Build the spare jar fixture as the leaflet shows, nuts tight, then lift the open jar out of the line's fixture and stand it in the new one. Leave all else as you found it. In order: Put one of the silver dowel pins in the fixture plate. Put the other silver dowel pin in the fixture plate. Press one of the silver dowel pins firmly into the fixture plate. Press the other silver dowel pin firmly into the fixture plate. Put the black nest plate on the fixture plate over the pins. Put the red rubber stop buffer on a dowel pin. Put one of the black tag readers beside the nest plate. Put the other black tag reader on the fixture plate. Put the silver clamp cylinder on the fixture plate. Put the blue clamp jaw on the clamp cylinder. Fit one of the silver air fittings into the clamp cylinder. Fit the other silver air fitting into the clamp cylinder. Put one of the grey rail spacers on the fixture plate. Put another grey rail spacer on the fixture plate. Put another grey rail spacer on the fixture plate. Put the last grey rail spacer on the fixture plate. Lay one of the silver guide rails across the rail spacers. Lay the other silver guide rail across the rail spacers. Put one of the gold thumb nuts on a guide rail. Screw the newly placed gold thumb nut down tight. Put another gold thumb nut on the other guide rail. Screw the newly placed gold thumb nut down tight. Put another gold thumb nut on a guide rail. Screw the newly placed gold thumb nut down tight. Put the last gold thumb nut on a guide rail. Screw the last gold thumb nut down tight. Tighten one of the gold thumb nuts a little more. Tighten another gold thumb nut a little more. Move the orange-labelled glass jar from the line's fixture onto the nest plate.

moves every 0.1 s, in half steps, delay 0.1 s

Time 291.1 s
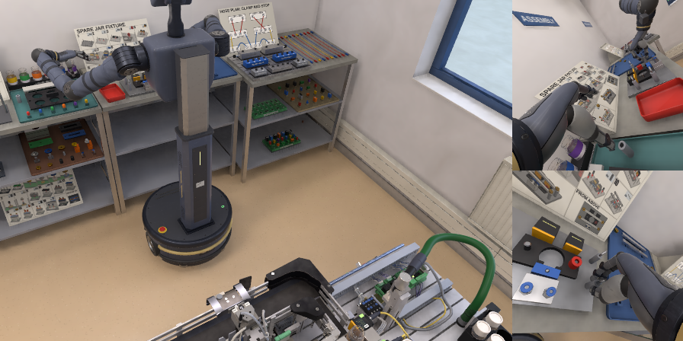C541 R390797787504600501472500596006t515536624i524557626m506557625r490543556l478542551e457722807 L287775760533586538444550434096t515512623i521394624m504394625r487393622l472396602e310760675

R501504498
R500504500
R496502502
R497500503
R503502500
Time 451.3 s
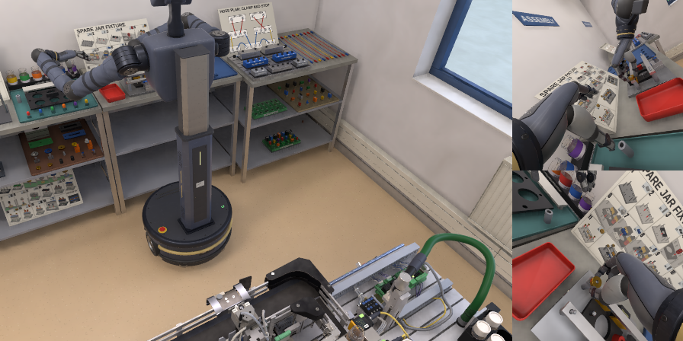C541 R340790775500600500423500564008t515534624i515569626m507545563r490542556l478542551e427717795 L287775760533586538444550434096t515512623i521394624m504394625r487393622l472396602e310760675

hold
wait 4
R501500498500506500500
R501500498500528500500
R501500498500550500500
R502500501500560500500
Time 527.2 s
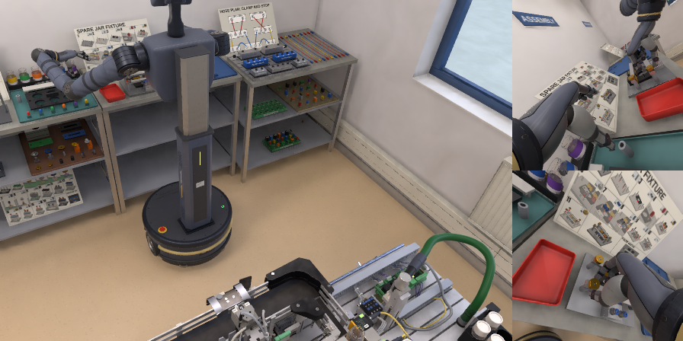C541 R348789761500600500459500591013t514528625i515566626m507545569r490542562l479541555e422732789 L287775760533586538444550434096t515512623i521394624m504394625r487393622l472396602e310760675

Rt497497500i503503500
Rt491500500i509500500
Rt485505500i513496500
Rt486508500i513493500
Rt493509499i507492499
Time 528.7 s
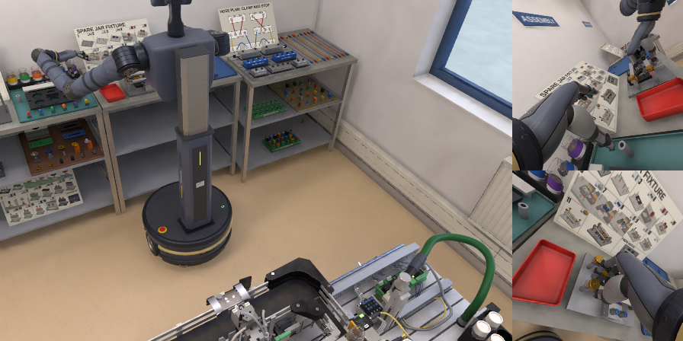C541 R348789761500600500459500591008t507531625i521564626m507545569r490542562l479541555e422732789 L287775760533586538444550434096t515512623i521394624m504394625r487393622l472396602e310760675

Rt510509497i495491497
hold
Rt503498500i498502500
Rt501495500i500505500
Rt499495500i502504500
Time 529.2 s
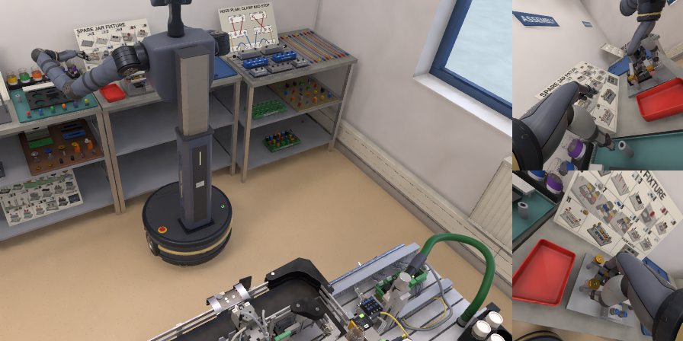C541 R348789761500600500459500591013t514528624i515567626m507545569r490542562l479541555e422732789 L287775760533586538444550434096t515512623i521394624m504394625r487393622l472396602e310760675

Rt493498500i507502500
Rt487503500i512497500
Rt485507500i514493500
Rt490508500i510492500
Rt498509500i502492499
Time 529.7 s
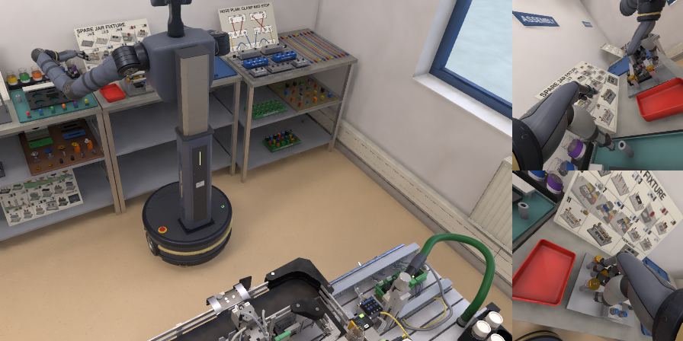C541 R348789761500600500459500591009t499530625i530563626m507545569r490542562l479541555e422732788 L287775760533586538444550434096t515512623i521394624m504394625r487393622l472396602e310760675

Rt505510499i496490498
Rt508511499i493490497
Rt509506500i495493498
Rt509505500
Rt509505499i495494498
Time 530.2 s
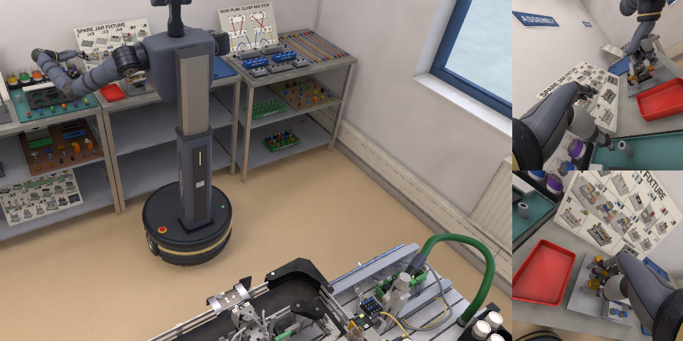C541 R348789761500600500459500591002t502535625i528560626m507545569r490542562l479541555e422732789 L287775760533586538444550434096t515512623i521394624m504394625r487393622l472396602e310760675

Rt509505498i494494497
Rt510505498i493494497
Rt511506498i494493497
Rt511507498i494492497
R501500498t510508497i495491497
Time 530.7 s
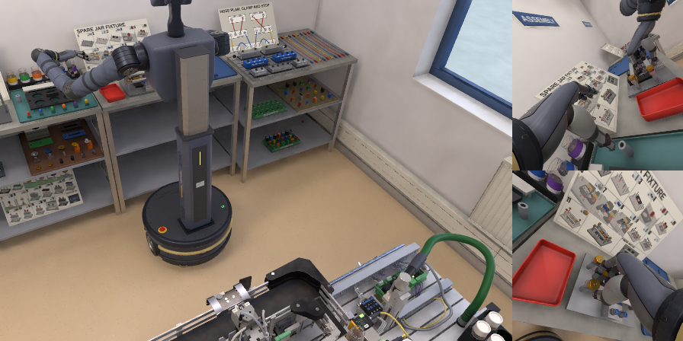C541 R348789761500600500459500591009t509530625i519564626m507545569r490542562l479541555e422732789 L287775760533586538444550434096t515512623i521394624m504394625r487393622l472396602e310760675

Rt509509497
Rt503499500i498501500
Rt501496500i500504500
Rt499495500i500505500
Rt495497500i504503500
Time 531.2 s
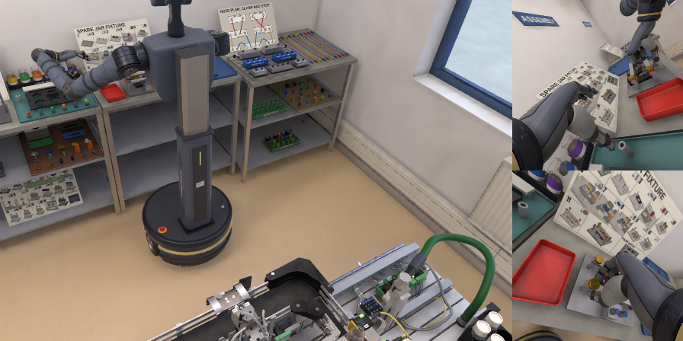C541 R348789761500600500459500591015t514526624i515568625m507545569r490542562l479541555e422732788 L287775760533586538444550434096t515512623i521394624m504394625r487393622l472396602e310760675

Rt490501500i510499500
Rt486505500i514494500
Rt487508500i513492500
Rt494508500i506492500
Rt502510499i498491498
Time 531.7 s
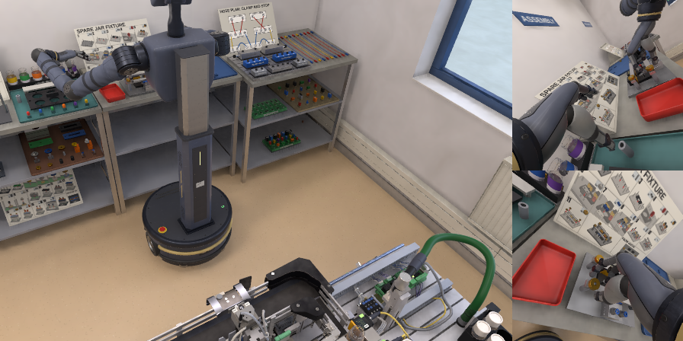C541 R348789761500600500459500591007t498531625i531562626m507545569r490542562l479541555e422732788 L287775760533586538444550434096t515512623i521394624m504394625r487393622l472396602e310760675

Rt508511499i493489498
Rt509507500i494492498
Rt509505500
Ri495493497
Rt510505499i495494497
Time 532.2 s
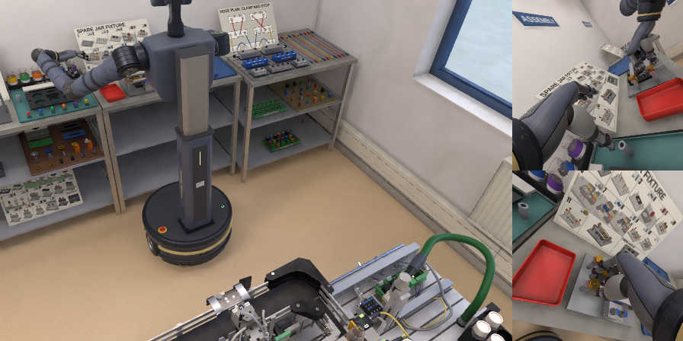C541 R348789761500600500459500591003t502535625i527560626m507545569r490542562l479541555e422732788 L287775760533586538444550434096t515512623i521394624m504394625r487393622l472396602e310760675

Rt510505498i494494497
Rt511506498i494493497
Rt511507498i493492497
Rt511508498
Rt509509497i496491497
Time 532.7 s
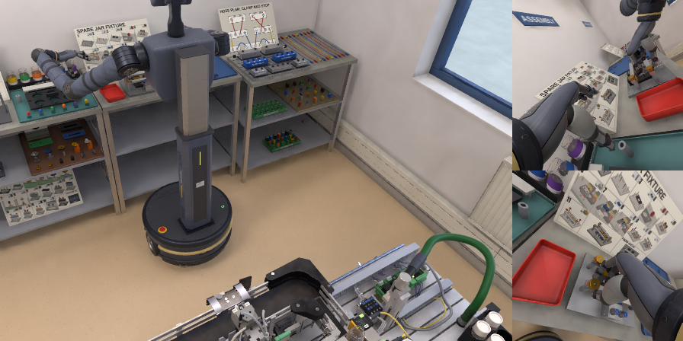C541 R348789761500600500459500591010t511530625i518564626m507545569r490542562l479541555e422732788 L287775760533586538444550434096t515512623i521394624m504394625r487393622l472396602e310760675

Rt504499499i497500499
Rt502497499i498503499
Rt500495500i499504500
Rt498496500i502503500
Rt492499500i508501500
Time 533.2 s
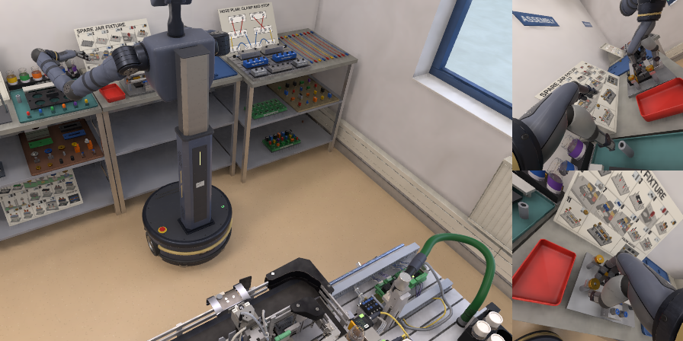C541 R348789761500600500459500591016t514525624i515568625m507545569r490542562l479541555e422732788 L287775760533586538444550434096t515512623i521394624m504394625r487393622l472396602e310760675

Rt487504500i513496500
Rt485508500i514493500
Rt491509500i509492500
Rt499509500i501492499
Rt507510499i495490498
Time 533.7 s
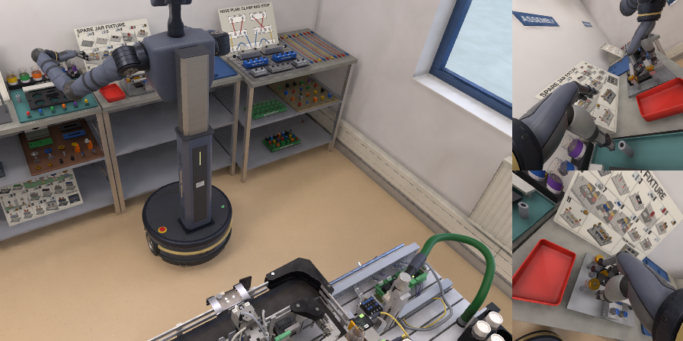C541 R348789761500600500459500591004t498534625i531560625m507545569r490542562l479541555e422732788 L287775760533586538444550434096t515512623i521394624m504394625r487393622l472396602e310760675

Rt509510499i494490498
Rt509505499i495493498
Ri495493498
Rt509504499i494494497
Rt510505499i494494497
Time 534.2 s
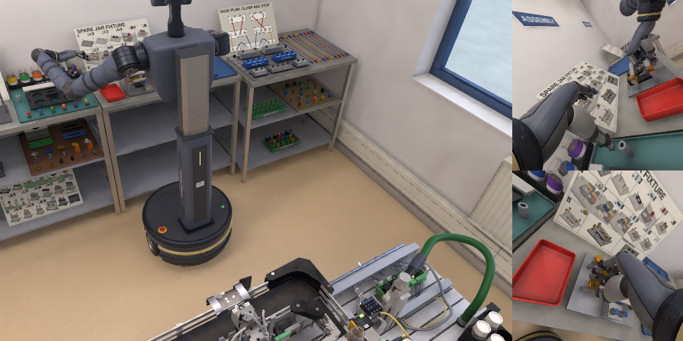C541 R348789761500600500459500591003t502534624i527560626m507545569r490542562l479541555e422732789 L287775760533586538444550434096t515512623i521394624m504394625r487393622l472396602e310760675

Rt511505499i494494497
Rt512506498i494493497
Rt511507498i494492497
Rt510509497i495491497
hold
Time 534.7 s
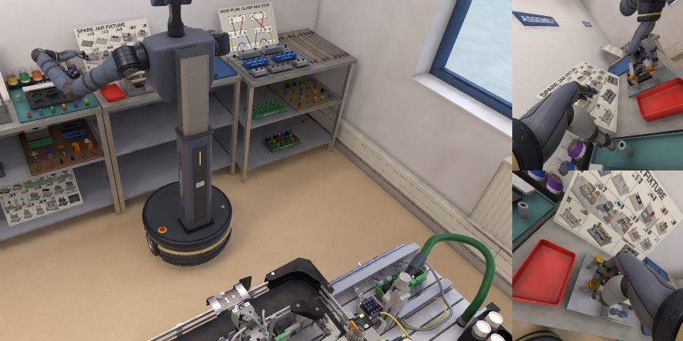C541 R348789761500600500459500591010t512530625i517565626m507545569r490542562l479541555e422732789 L287775760533586538444550434096t515512623i521394624m504394625r487393622l472396602e310760675

Rt502498500i498501500
Rt500495500i499504500
Rt499495500i501504500
Rt495497500i506502500
Rt489502500i511498500
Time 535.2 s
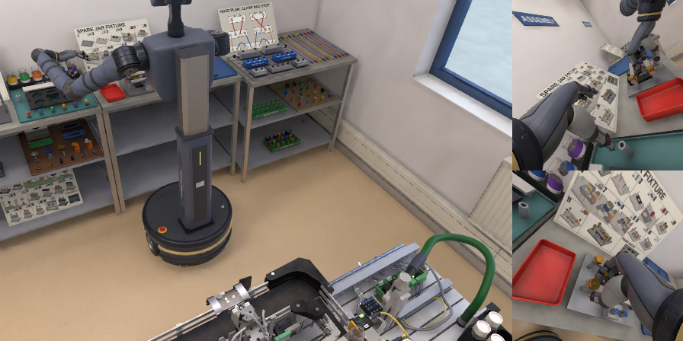C541 R348789761500600500459500591017t513525625i517569626m507545569r490542562l479541555e422732788 L287775760533586538444550434096t515512623i521394624m504394625r487393622l472396602e310760675

Rt485506500i514494500
Rt488509500i510492500
Rt496509499i504492499
Rt504510499i497491498
Rt508511499i494490498
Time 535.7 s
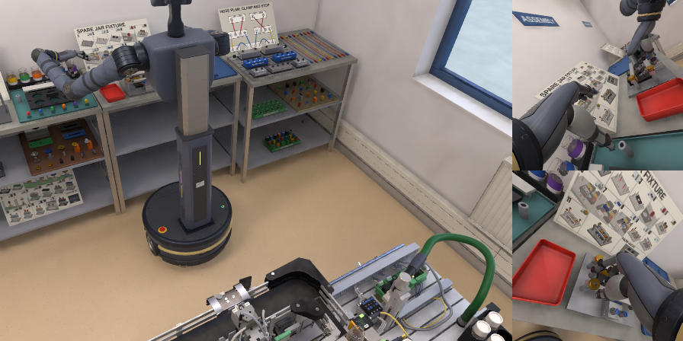C541 R348789761500600500459500591002t500535624i530559625m507545569r490542562l479541555e422732788 L287775760533586538444550434096t515512623i521394624m504394625r487393622l472396602e310760675

Rt509506500i495492498
Rt509505500i495493498
Rt509505499
Rt510505499i494494497
Rt511505499i494494497
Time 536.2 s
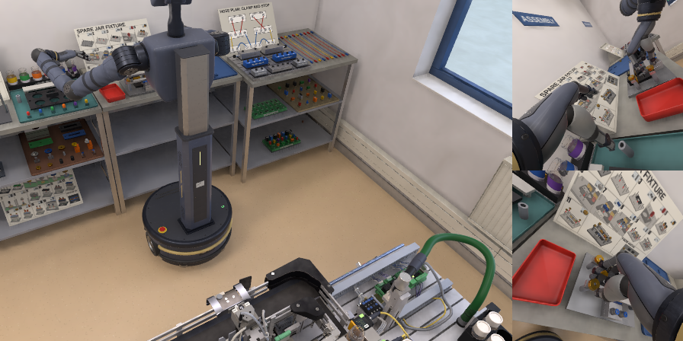C541 R348789761500600500459500591004t502534624i526561626m507545569r490542562l479541555e422732788 L287775760533586538444550434096t515512623i521394624m504394625r487393622l472396602e310760675

Rt512506498i493493497
Rt512507498i494492497
Rt511508497i495491497
Ri496491497
Rt503499500i497500500
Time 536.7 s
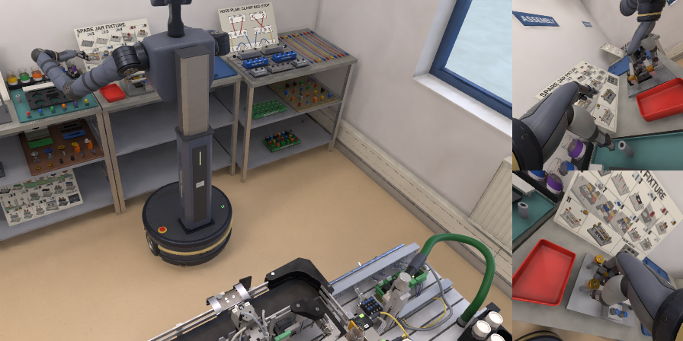C541 R348789761500600500459500591010t513530625i516565626m507545569r490542562l479541555e422732789 L287775760533586538444550434096t515512623i521394624m504394625r487393622l472396602e310760675

Rt501496500i498503500
Rt500495500i500504500
Rt497497500i503503500
Rt491500500i509500500
Rt486505500i514496500
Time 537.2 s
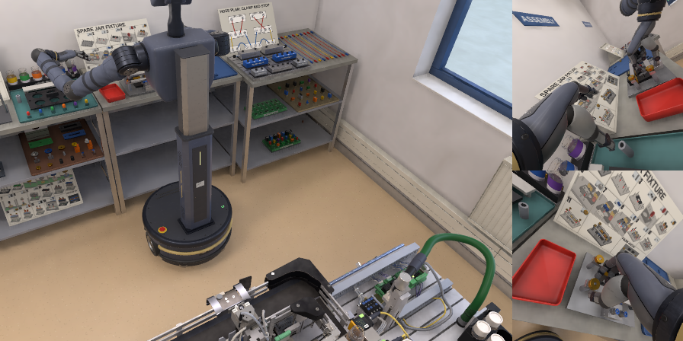C541 R348789761500600500459500591017t511525625i518569626m507545569r490542562l479541555e422732788 L287775760533586538444550434096t515512623i521394624m504394625r487393622l472396602e310760675

Rt486508500i513493500
Rt493508499i507492499
Rt501509499i499491498
Rt508511499i495490498
Rt508509499i494490497
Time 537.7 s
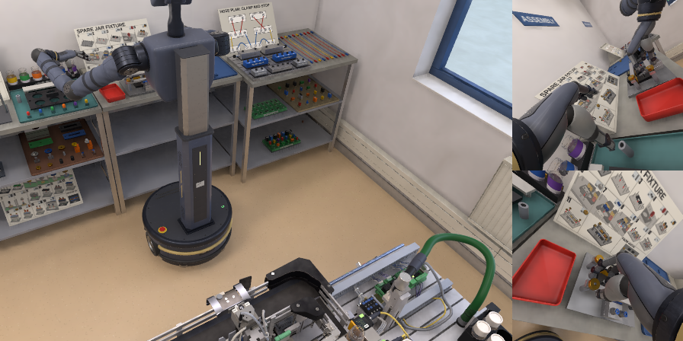C541 R348789761500600500459500591002t500536624i529559625m507545569r490542562l479541555e422732788 L287775760533586538444550434096t515512623i521394624m504394625r487393622l472396602e310760675

Rt508505500i495493498
Rt509505500
Rt510504499i495494497
Rt511505498i494494497
Rt511505498i493494497
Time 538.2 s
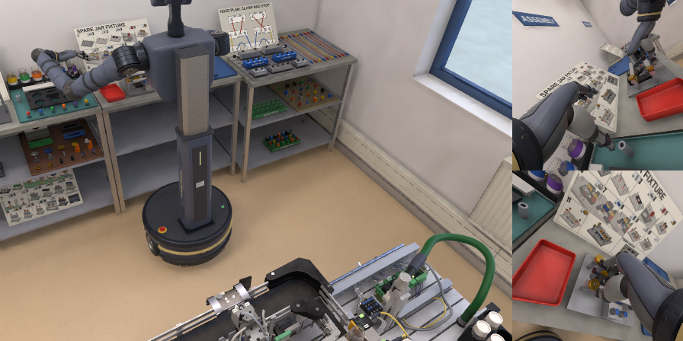C541 R348789761500600500459500591005t504533624i525562626m507545569r490542562l479541555e422732788 L287775760533586538444550434096t515512623i521394624m504394625r487393622l472396602e310760675

Rt511506498i493493497
Rt511508498i495492497
Rt509509498i496491498
hold
Rt502497500i498502500
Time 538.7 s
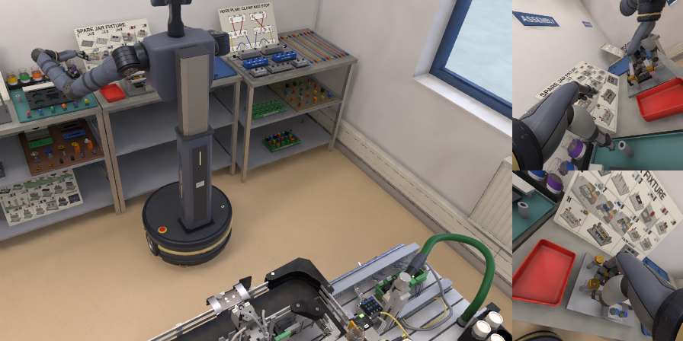C541 R348789761500600500459500591010t514530625i516565626m507545569r490542562l479541555e422732789 L287775760533586538444550434096t515512623i521394624m504394625r487393622l472396602e310760675

R500500500t501495500i499504500
Rt499495500i501504500
Rt493498500i506501500
Rt487503500i512497500
Rt485507500i514493500
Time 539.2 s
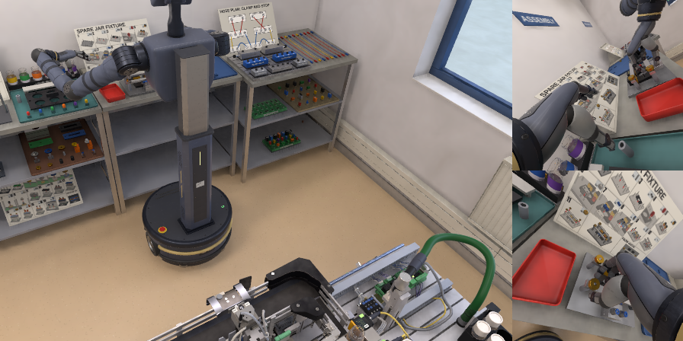C541 R348789761500600500459500591016t508526625i521568626m507545569r490542562l479541555e422732789 L287775760533586538444550434096t515512623i521394624m504394625r487393622l472396602e310760675

Rt490508499i510492499
Rt498509499i503492499
Rt505510499i496491498
Rt509510499i494490497
Rt509506500i495493498
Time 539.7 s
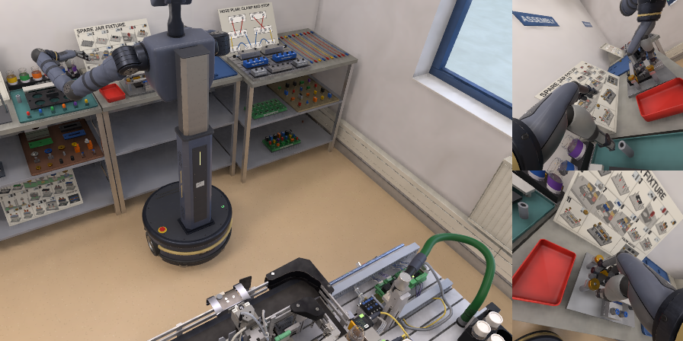C541 R348789761500600500459500591001t500536624i529559625m507545569r490542562l479541555e422732789 L287775760533586538444550434096t515512623i521394624m504394625r487393622l472396602e310760675

Rt509505500
Rt509504500i495494498
Rt510504499i494494497
Rt511505498i493494497
Rt512506498i493493497
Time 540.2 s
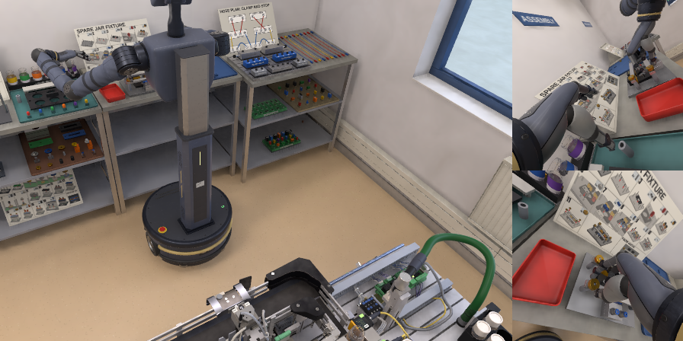C541 R348789761500600500459500591006t504533624i524562626m507545569r490542562l479541555e422732789 L287775760533586538444550434096t515512623i521394624m504394625r487393622l472396602e310760675

Rt512507498i494492497
Ri495491497
Rt508509497
Rt503499500i498501500
Rt501496500i499504500
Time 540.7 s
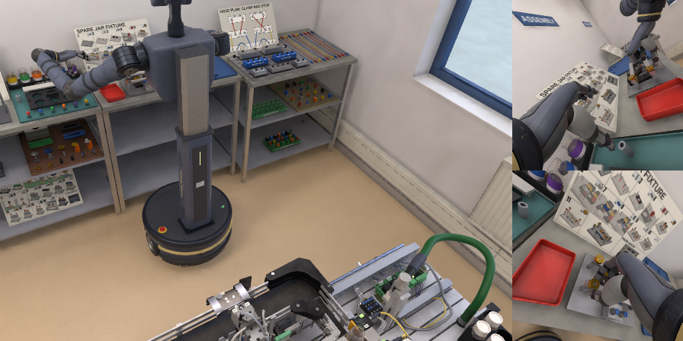C541 R348789761500600500459500591011t514529625i516565625m507545569r490542562l479541555e422732789 L287775760533586538444550434096t515512623i521394624m504394625r487393622l472396602e310760675

Rt500495500i500504500
Rt496497500i504503500
R500500500t490501500i510499500
Rt486506500i514495500
Rt487508500i512493500
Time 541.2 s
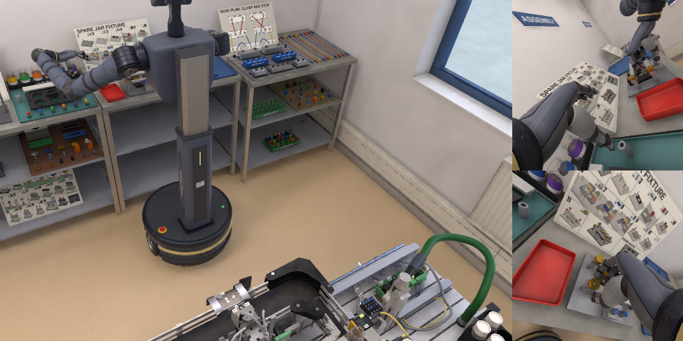C541 R348789761500600500459500591015t505527625i525567626m507545569r490542562l479541555e422732788 L287775760533586538444550434096t515512623i521394624m504394625r487393622l472396602e310760675

Rt494508499i505492499
Rt502510499i498491498
Rt508511499i494489498
Rt510506500
Ri496493498
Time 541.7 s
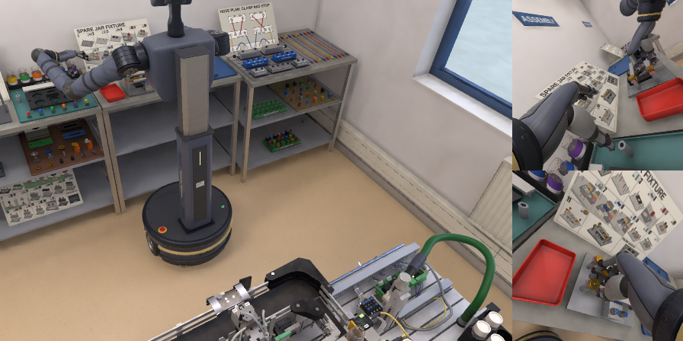C541 R348789761500600500459500591002t501536624i528559626m507545569r490542562l479541555e422732788 L287775760533586538444550434096t515512623i521394624m504394625r487393622l472396602e310760675

Ri495493497
Rt509505499i494494497
Rt511505498i494494497
Rt512505498i494493497
Rt512507498i494493497
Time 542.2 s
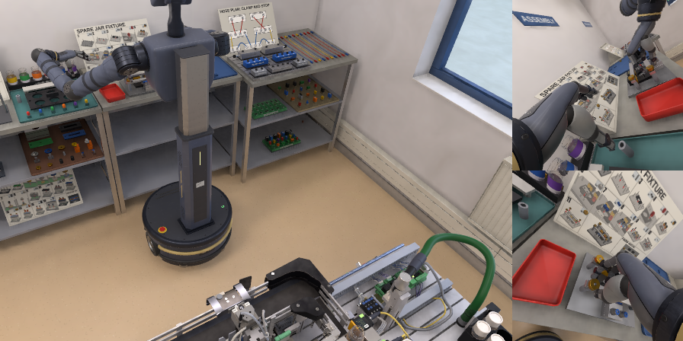C541 R348789761500600500459500591007t506532624i523563626m507545569r490542562l479541555e422732789 L287775760533586538444550434096t515512623i521394624m504394625r487393622l472396602e310760675

Rt511508497i494492497
Rt509509497
Rt504499500i497500500
Rt502497500i499503500
Rt501495500i499504500
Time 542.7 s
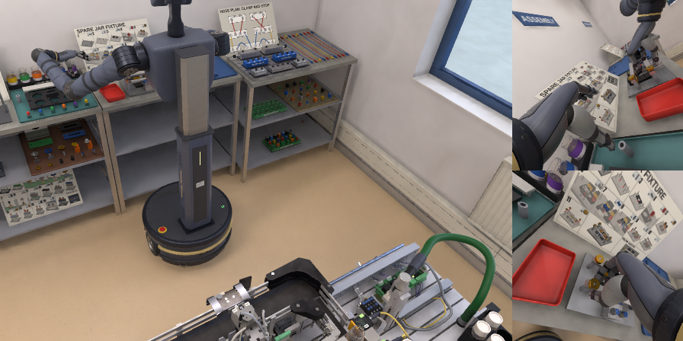C541 R348789761500600500459500591013t514528625i516566626m507545569r490542562l479541555e422732788 L287775760533586538444550434096t515512623i521394624m504394625r487393622l472396602e310760675

Rt498496500i502503500
Rt492499500i508500500
Rt487504500i513496500
Rt485508500i513493500
Rt491509500i508492500
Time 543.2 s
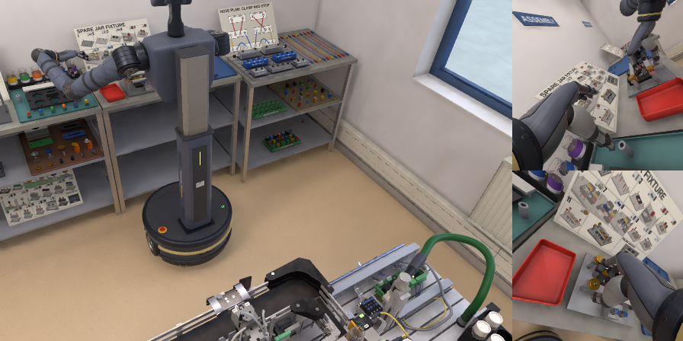C541 R348789761500600500459500591012t502528625i528565626m507545569r490542562l479541555e422732788 L287775760533586538444550434096t515512623i521394624m504394625r487393622l472396602e310760675

Rt499509500i501492499
Rt507511499i496490498
Rt509510499i494490497
Rt509505499i495493498
Ri495494498
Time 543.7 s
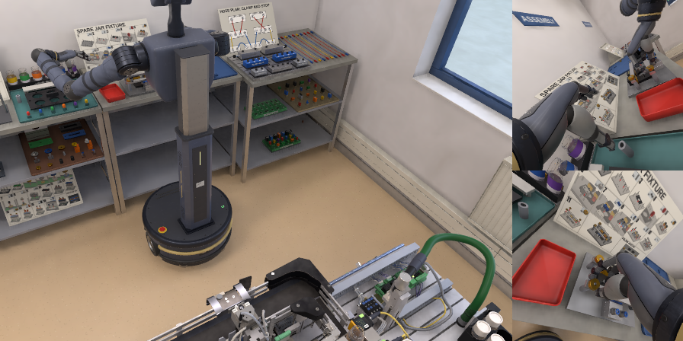C541 R348789761500600500459500591002t501536625i528559626m507545569r490542562l479541555e422732788 L287775760533586538444550434096t515512623i521394624m504394625r487393622l472396602e310760675

Rt509505499i495494497
Rt510505499i494494497
Rt511506498i494494497
Rt511506498i493493497
Rt511507497i494492497
